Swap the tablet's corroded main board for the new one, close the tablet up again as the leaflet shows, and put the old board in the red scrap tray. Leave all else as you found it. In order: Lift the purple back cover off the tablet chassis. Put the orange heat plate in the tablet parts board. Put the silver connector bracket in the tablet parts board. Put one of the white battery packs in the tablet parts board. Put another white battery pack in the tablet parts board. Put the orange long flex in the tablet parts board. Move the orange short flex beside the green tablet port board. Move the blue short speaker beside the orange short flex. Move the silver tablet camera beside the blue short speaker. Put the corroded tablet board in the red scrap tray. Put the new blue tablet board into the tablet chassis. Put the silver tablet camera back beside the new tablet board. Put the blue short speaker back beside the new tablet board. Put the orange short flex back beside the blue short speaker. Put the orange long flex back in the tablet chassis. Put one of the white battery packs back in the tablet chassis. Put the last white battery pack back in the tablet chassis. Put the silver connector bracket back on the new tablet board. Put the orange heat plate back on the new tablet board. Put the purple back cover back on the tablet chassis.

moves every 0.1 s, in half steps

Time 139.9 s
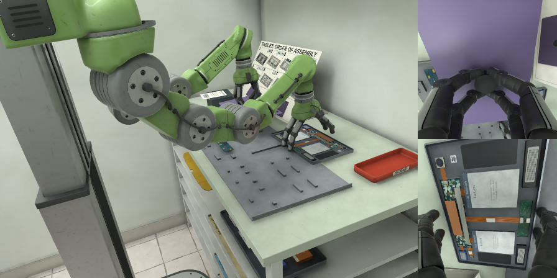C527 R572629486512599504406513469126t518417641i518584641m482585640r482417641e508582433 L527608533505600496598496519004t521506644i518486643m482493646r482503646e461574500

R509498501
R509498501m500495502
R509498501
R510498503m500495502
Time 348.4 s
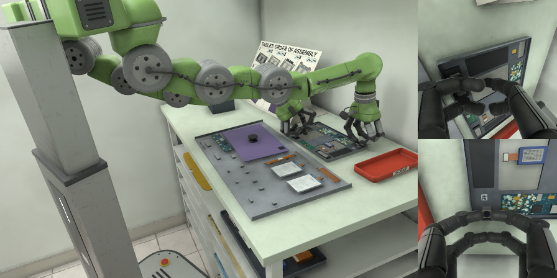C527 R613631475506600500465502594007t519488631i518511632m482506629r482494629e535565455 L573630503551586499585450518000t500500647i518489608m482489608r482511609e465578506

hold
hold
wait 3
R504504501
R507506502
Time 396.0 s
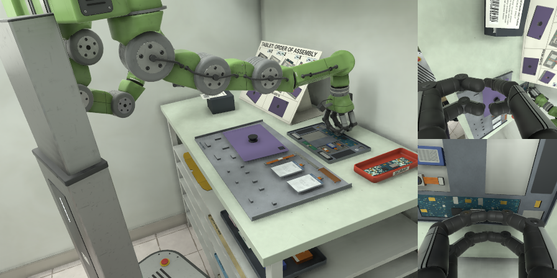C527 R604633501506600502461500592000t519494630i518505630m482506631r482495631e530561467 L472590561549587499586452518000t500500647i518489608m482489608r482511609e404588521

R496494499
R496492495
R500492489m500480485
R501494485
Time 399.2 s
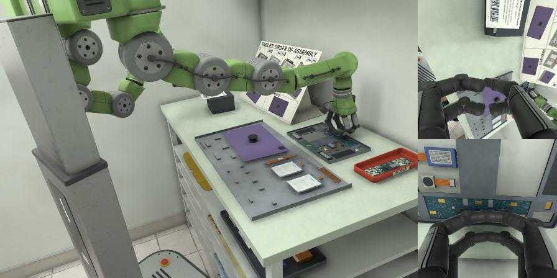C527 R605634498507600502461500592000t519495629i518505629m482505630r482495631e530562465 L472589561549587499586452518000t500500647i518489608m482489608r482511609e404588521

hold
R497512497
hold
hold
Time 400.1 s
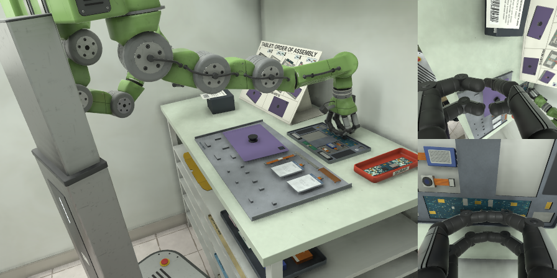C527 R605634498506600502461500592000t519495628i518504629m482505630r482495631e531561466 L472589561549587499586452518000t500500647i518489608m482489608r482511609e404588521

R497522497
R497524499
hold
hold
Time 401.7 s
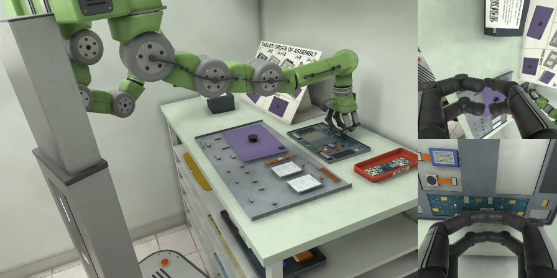C527 R605632498506600502461500592000t519495629i518504629m482505630r482495631e530563465 L473590561549587499586452518000t500500647i518489608m482489608r482511609e404588521

R492486484500502500500t500502497i500494495m500492493r500508493
R487490471498504501500t500494501i500506500m500505499r500495499
R486492460497504499500t500492501i500510501m500509500r500491500
R486498454497504499500t500493502
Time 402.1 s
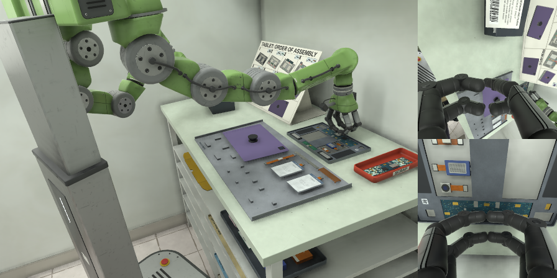C527 R603630493507600501463501593002t519490629i518508629m482508629r482492630e527570462 L472589561549587499586452518000t500500647i518489608m482489608r482511609e404588521

R489498451497506499500i500506502m500506501r500494501
R489498451498506501500
R487498452498504501500
R487498453498504501500
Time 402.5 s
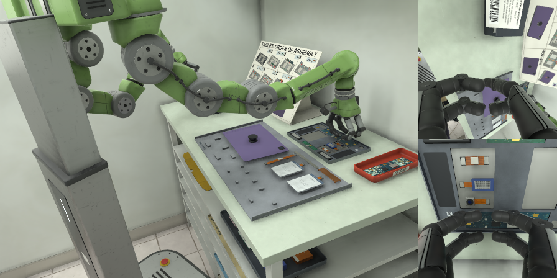C527 R601630483508600500466502594012t519485631i518514631m482514630r482486631e524576457 L472589561549587499586452518000t500500647i518489608m482489608r482511609e404588521

R488500455497504499500
R490504467
R493508481
R497506491
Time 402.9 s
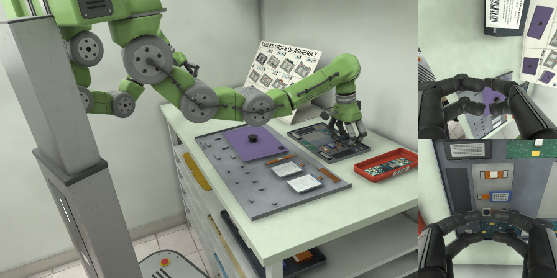C527 R600631476508600499468503595012t519485631i518514631m482514630r482486631e522580454 L472589561549587499586452518000t500500647i518489608m482489608r482511609e404588521

hold
R497498499
hold
hold
hold
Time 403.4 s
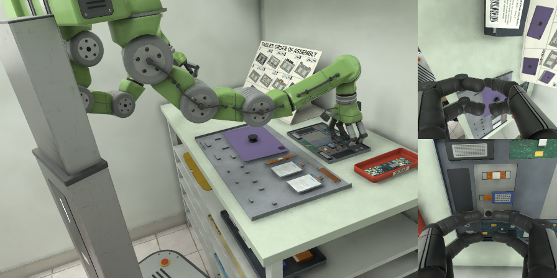C527 R600631475508600499468503595012t519485631i518514631m482514630r482486631e522580454 L472589561549587499586452518000t500500647i518489608m482489608r482511609e404588521

R499498503501502502500
R501500502
R501500502
R501502502
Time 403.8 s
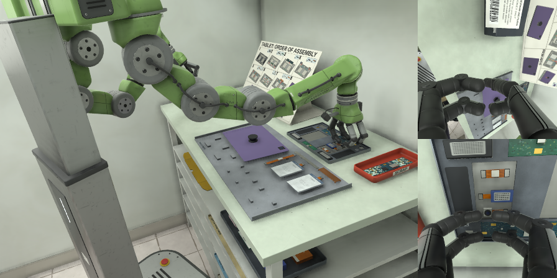C527 R600631476507600499468503595012t519485631i518514631m482514630r482486631e522579454 L473590561549587499586452518000t500500647i518489608m482489608r482511609e404588521

R499502503
R498502501
R497502499
R497502499
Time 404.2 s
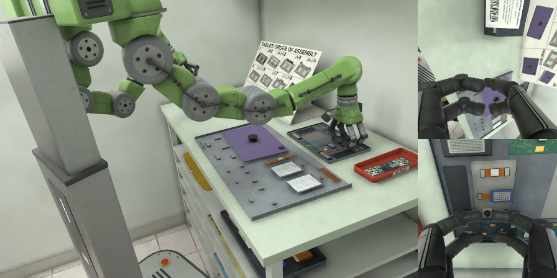C527 R601633476507600499468503595012t519485631i518514631m482514630r482486631e523579454 L472589561549587499586452518000t500500647i518489608m482489608r482511609e404588521

R498502501
hold
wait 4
R496500499
hold
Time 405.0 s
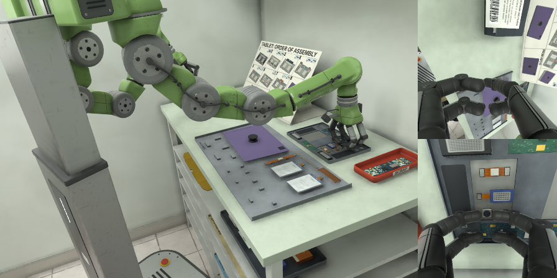C527 R601633476507600499468503595012t519485631i518514631m482514630r482486631e523579454 L472589561549587499586452518000t500500647i518489608m482489608r482511609e404588521

hold
hold
Rt500506500i500495500m500495500r500505500
hold
Rt500506500i500495500m500495500r500505500
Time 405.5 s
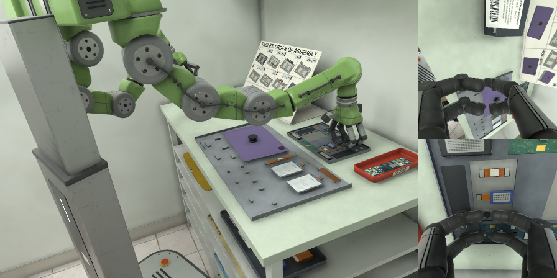C527 R600633476507600499468503595008t519488632i518512632m482511631r482489631e522579454 L472589561549587499586452518000t500500647i518489608m482489608r482511609e404588521

Rt500500499i500499499m500495500r500505500
Rm500495500r500505500
Rm500495500r500505500
Rt500503498i500495498m500498498r500502498
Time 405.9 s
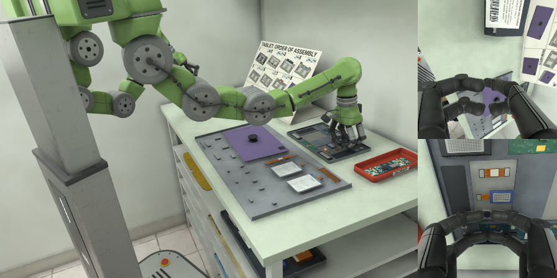C527 R600633476507600499468503595008t519488631i518512631m482507631r482493631e522579454 L472590561549587499586452518000t500500647i518489608m482489608r482511609e404588521

Rt500506497i500492496m500496496r500504496
Rt500507496i500490495m500494494r500507494
Rm500494496r500506496
hold
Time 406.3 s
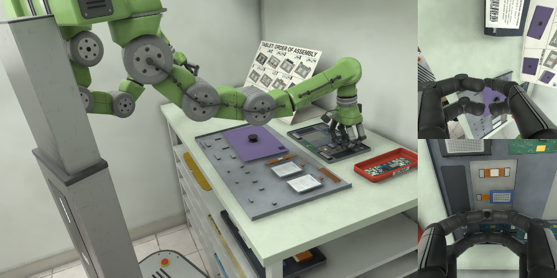C527 R600633476507600499468503595007t519488631i518512631m482506629r482494629e522579454 L472589561549587499586452518000t500500647i518489608m482489608r482511609e404588521

Rr500506497
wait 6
R498494501
R500488500
R504482499
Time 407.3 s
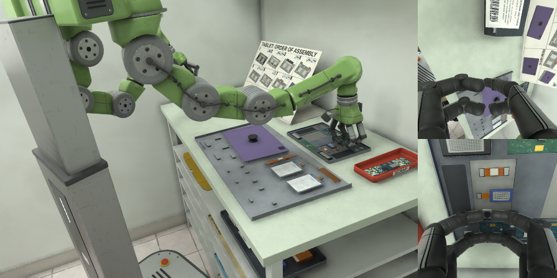C527 R601632476507600499468503595007t519489631i518512631m482506629r482494629e523579454 L472590561549587499586452518000t500500647i518489608m482489608r482511609e404588521

R511480494
R518486491
R523494492498498501500
R526496490
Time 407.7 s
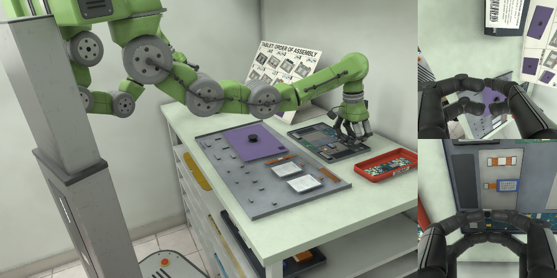C527 R605630475506600499468503595007t519489631i518512631m482506629r482494629e526575454 L472589561549587499586452518000t500500647i518489608m482489608r482511609e404588521

R528496490
R528498488
R529498487501498497500
R528498490
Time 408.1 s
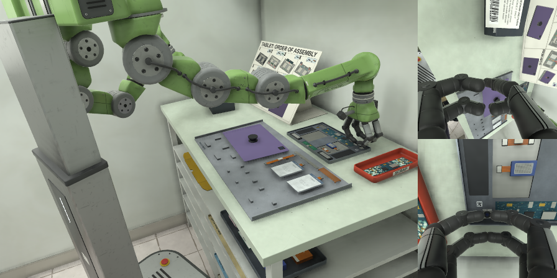C527 R612630472507600499467503594007t519489631i518512631m482506629r482494629e532567454 L473589561549587499586452518000t500500647i518489608m482489608r482511609e404588521

R523500494
R513504495
R503506497
hold
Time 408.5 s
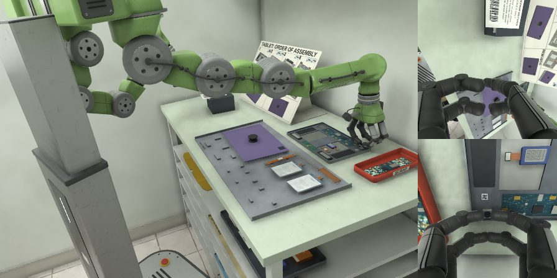C527 R615632472507600499467503594007t519489631i518512631m482506629r482494629e536560453 L473590561549587499586452518000t500500647i518489608m482489608r482511609e404588521

hold
hold
R494500500
R493500498
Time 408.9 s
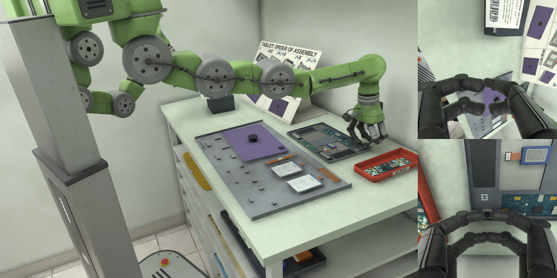C527 R615632472507600499467503594007t519489631i518512631m482506629r482494629e535561453 L472589561549587499586452518000t500500647i518489608m482489608r482511609e404588521

R493500498
R495498498
R495498498498502501500
hold
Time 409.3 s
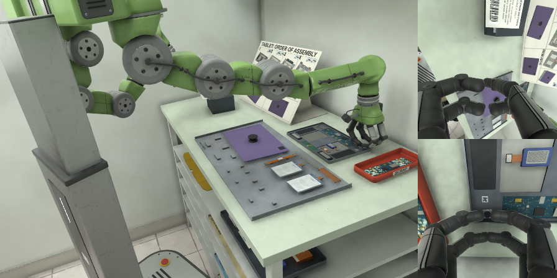C527 R614632471507600498468504595007t519489631i518512631m482506629r482494629e535562453 L473589561549587499586452518000t500500647i518489608m482489608r482511609e404588521

R496498499t499507497i500489494
hold
hold
hold
